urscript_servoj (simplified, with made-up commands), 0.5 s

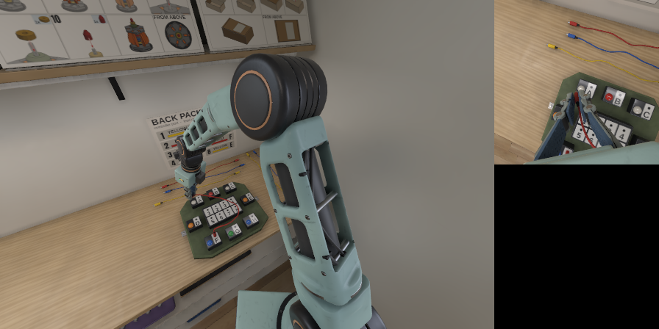R joints -28 31 16 102 -1 34 155, 425 392 129, 8 25 -96, 92 -39 -2, 11. Torso joints 380. Head 2 42. Camera 3 138 684, 74 3 -67, 4 -100 0
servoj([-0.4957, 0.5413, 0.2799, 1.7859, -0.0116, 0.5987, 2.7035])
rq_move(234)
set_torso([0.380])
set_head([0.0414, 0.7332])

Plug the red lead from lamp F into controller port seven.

servoj([-0.6215, 0.6746, 0.1505, 1.4994, -0.1735, 1.1951, 2.7519])
rq_move(255)
set_head([0.0409, 0.7307])
